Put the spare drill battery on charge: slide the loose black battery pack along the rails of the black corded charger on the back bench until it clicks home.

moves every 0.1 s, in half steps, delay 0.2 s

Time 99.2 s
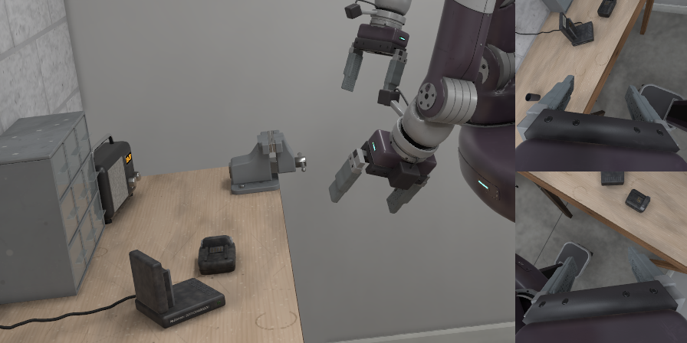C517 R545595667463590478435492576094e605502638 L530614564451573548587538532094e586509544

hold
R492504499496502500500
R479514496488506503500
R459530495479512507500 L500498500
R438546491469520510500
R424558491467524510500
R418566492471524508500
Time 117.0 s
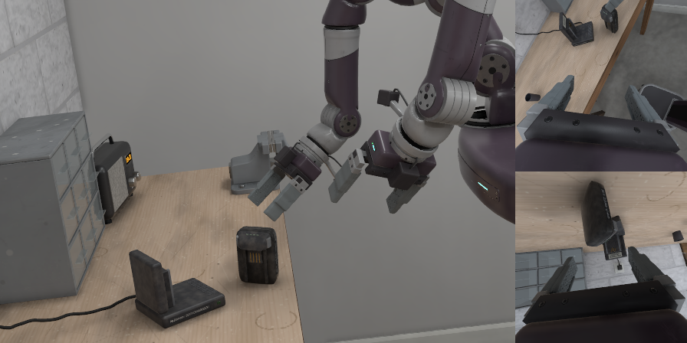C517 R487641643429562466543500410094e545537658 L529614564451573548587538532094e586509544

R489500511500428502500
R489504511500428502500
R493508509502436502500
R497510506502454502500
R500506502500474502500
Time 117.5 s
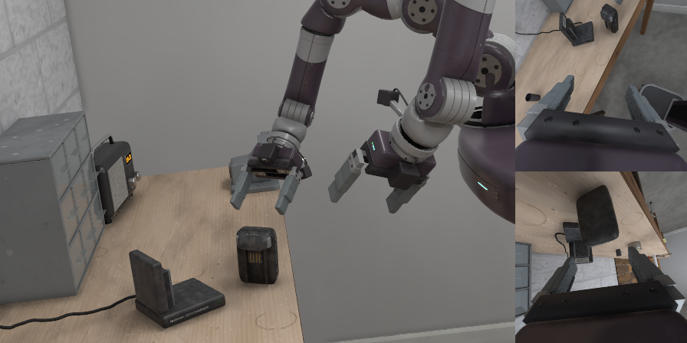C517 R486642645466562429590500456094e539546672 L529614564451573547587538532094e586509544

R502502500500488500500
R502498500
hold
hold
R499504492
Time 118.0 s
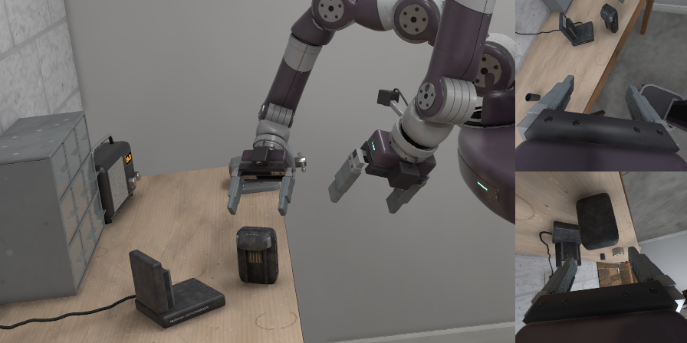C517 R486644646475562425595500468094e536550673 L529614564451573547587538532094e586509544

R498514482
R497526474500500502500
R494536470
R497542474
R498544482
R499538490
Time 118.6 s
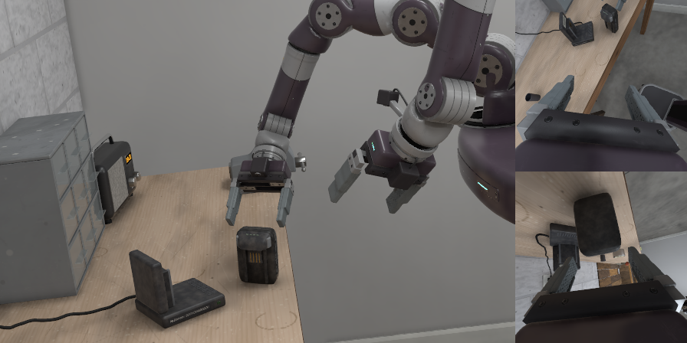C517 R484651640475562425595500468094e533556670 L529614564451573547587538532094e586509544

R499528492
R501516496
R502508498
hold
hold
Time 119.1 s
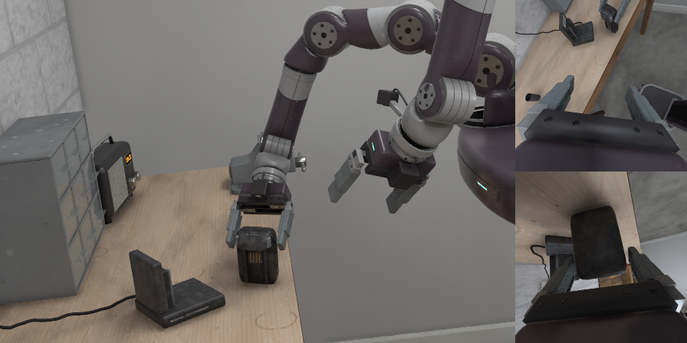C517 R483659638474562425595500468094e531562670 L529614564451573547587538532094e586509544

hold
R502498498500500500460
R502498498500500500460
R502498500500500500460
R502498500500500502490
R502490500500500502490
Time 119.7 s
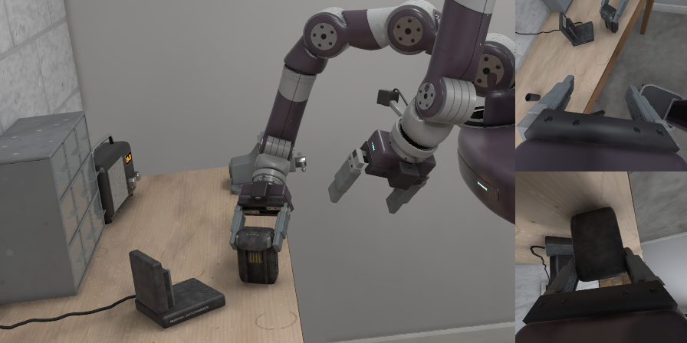C517 R483659638474562425595500468078e531562669 L529614564451573547587538532094e586509544

R502478500500500500490
R502464500
R504460500
R504466500
hold
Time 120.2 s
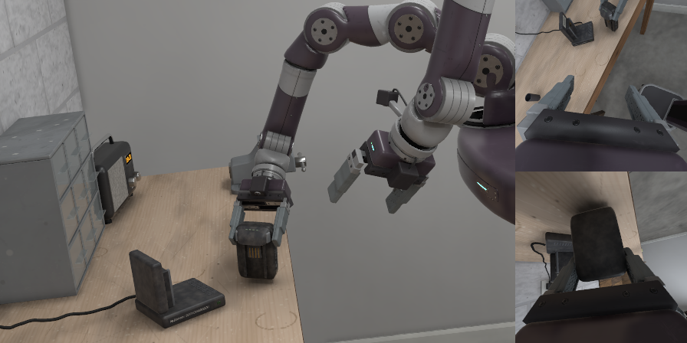C517 R483655638474562426595500467078e532557669 L529614564451573547587537532094e586509544

hold
hold
hold
R502486500
R502474498
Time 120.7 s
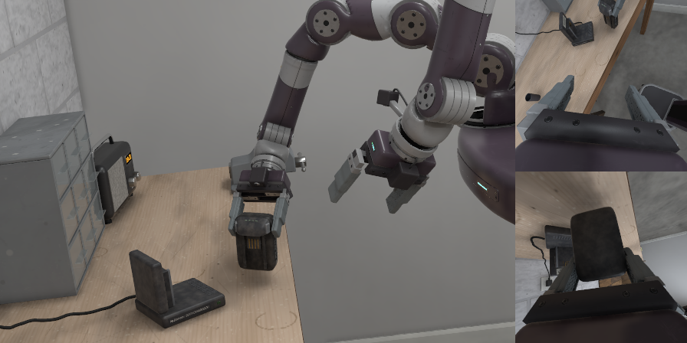C517 R483652638474562425595500468078e533556669 L529614564451573547587537532094e586509544

R498460496500504500500
R487450492500510500500
R459444481502524500500
R434442470502538498500
R417442462500548498500
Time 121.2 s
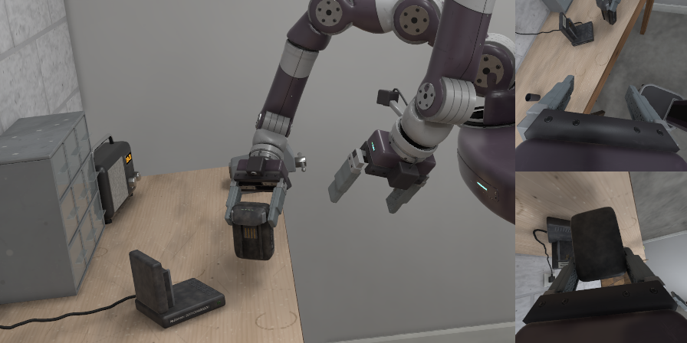C517 R480643637470562428592500462078e535548665 L529614564451573547587538532094e586509544

R406444459498554500500
R404446457496556500500
R410452459494550501500
R425470461494536501500
R437488465494522503500
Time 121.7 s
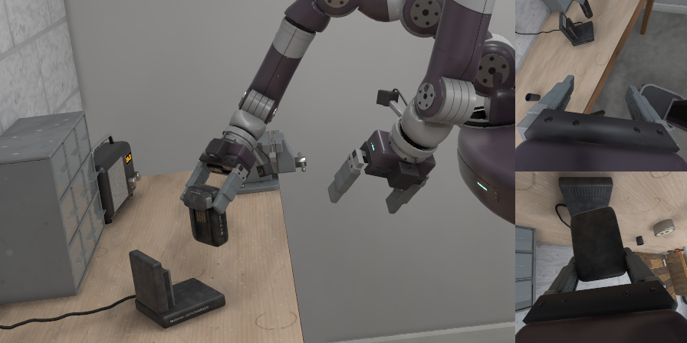C517 R455630627442563448565498424078e535541650 L529614564451573547587538532094e586509544

R457498475496510502500
R478502487
R491498495
hold
hold
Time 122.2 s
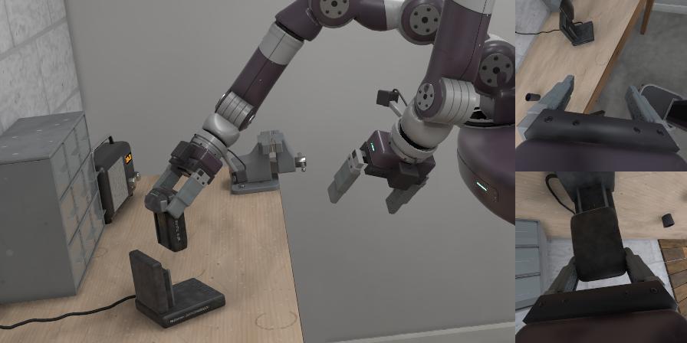C517 R442629620435562455554496416078e531545645 L529614564451573547587537532094e587509544

hold
R502502500
R502508498
R501516496
R503518494500498502500
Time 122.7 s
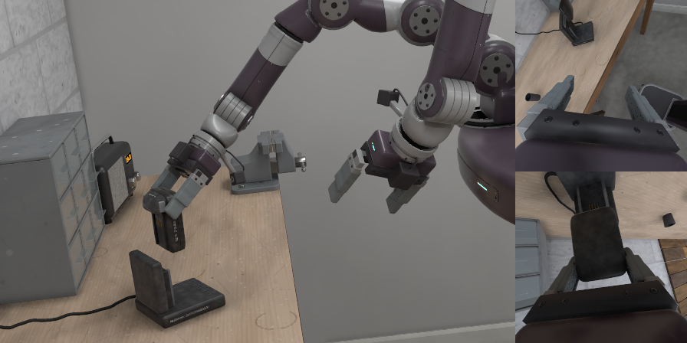C517 R442630620435562455554496416078e531546645 L529614564451573548587538532094e587509544

R503514496
R504508498
R504502500
R504498500
hold
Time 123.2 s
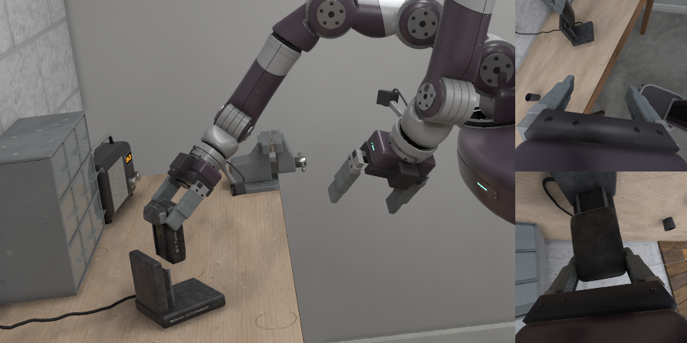C517 R442635619435561455555497417078e530550644 L529614564451573548587537532094e587509544

hold
R500496500
R500498498
R500502496
R498506496
R500508498500498502500
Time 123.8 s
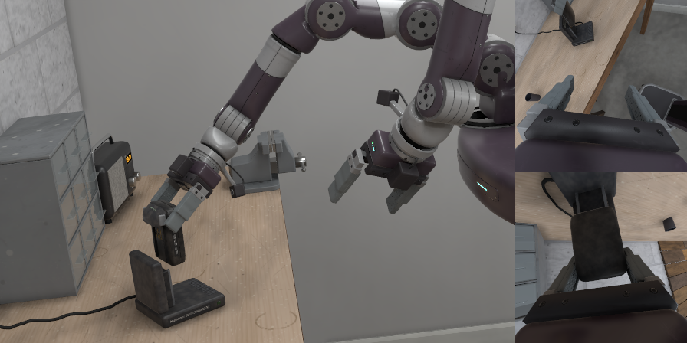C517 R441636618435561455555497417078e529550644 L529614564451573547587537532094e587509544

R502508500
R502508502500500500500
R502508502
R504506500
R504502500
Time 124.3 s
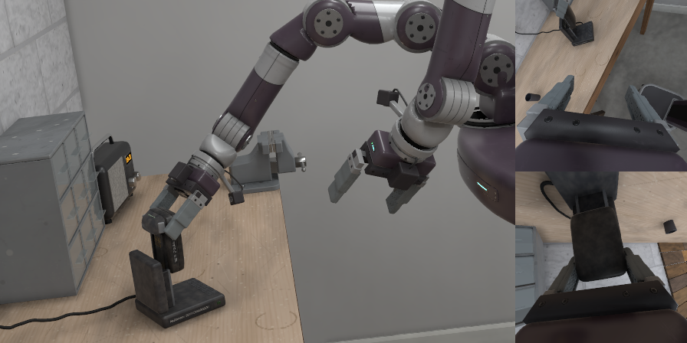C517 R440639618435561454556497417078e528554644 L529614564451573547587538532094e587509544

hold
hold
R504500501
R504506500
R502514500
R502522500
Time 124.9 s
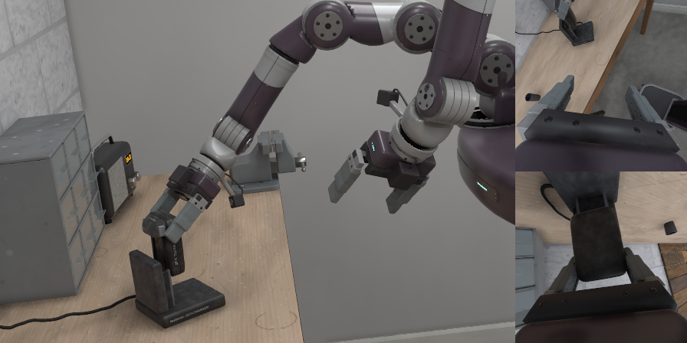C517 R441641618435561455556497417078e527555644 L529614564451573548587538532094e587509544

R502528500
R502532500
R504530500
R504526500
R502520500
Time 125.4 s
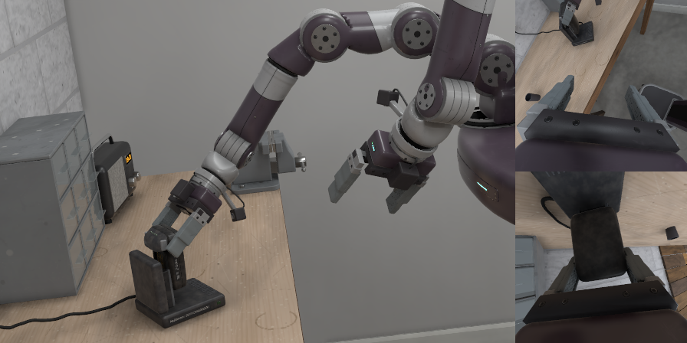C517 R440649618435561454556497417078e525562644 L529614564451573547587538532094e587509544

R502512500
R502510500
R502514500
R502518500
R502524500
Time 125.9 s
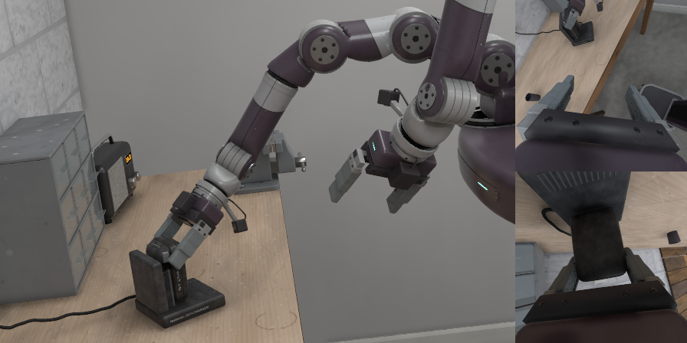C517 R441653618435561455555497417078e525565644 L530614564451573547587538532094e586509544

R502524500
R502526498500500498500
hold
R504520498
R504514498
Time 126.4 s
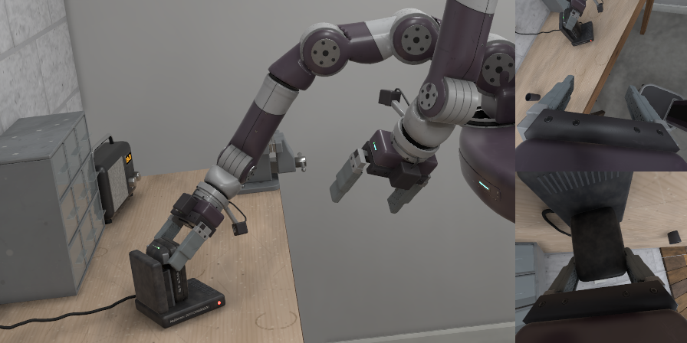C517 R440654618434560454555497417078e524566644 L530614564451573548587538532094e586509544

R506506497
R506498497
R506492497
hold
hold
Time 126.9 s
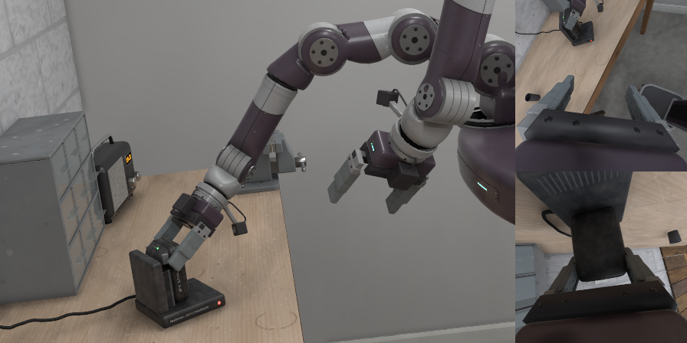C517 R440654618435560454555496417078e525565644 L529614564451573547587537532094e586510544

hold
R504492500
hold
R504494500500500500516
hold
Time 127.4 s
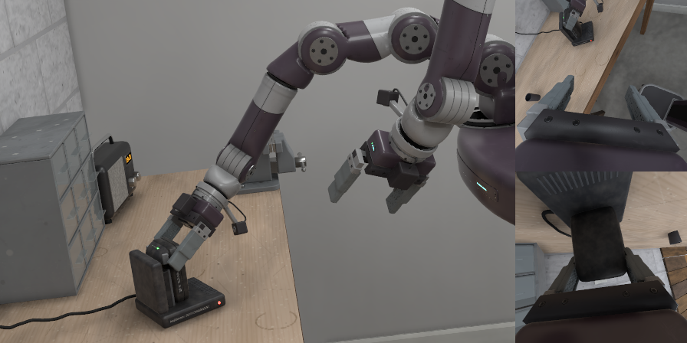C517 R440653618435561455555497417078e525565644 L529614564451573547587537532094e587509544

hold
hold
R502500502
R509496507
R518488512
